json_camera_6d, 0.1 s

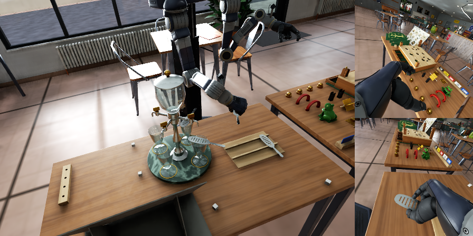R 301 -39 1081, 13 46 88, 99 -1 -15, 18, tips 15 24 124, 15 69 125, 6 45 62, -10 42 56, -22 42 51. L 647 -455 1229, 13 94 -30, -99 13 0, 85, tips 15 4 124, 24 -96 126, 7 -96 125, -10 -40 66, -21 -39 59. Base. Camera 765, -10 -79 -61
{"right": {"position": [0.301, -0.039, 1.081], "rotation": [0.062, -0.887, 0.457, 0.989, -0.006, -0.148], "gripper": 0.018, "thumb": [0.015, 0.024, 0.124], "index": [0.015, 0.069, 0.125], "middle": [0.006, 0.045, 0.062], "ring": [-0.010, 0.042, 0.056], "little": [-0.022, 0.042, 0.051]}, "left": {"position": [0.647, -0.455, 1.229], "rotation": [-0.041, -0.300, -0.953, -0.991, 0.134, 0.000], "gripper": 0.085, "thumb": [0.015, 0.004, 0.124], "index": [0.024, -0.096, 0.126], "middle": [0.007, -0.096, 0.125], "ring": [-0.010, -0.040, 0.066], "little": [-0.021, -0.039, 0.059]}, "base": [0.000, 0.000, 0.000]}

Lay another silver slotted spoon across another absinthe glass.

{"right": {"position": [0.281, -0.053, 1.066], "rotation": [0.185, -0.878, 0.441, 0.965, 0.077, -0.251], "gripper": 0.003, "thumb": [0.016, 0.039, 0.121], "index": [0.017, 0.055, 0.121], "middle": [0.006, 0.044, 0.063], "ring": [-0.010, 0.042, 0.056], "little": [-0.021, 0.042, 0.051]}, "left": {"position": [0.647, -0.454, 1.229], "rotation": [-0.040, -0.298, -0.954, -0.991, 0.133, -0.001], "gripper": 0.084, "thumb": [0.015, 0.003, 0.124], "index": [0.024, -0.096, 0.126], "middle": [0.007, -0.096, 0.125], "ring": [-0.010, -0.040, 0.066], "little": [-0.021, -0.039, 0.059]}, "base": [0.000, 0.000, 0.000]}
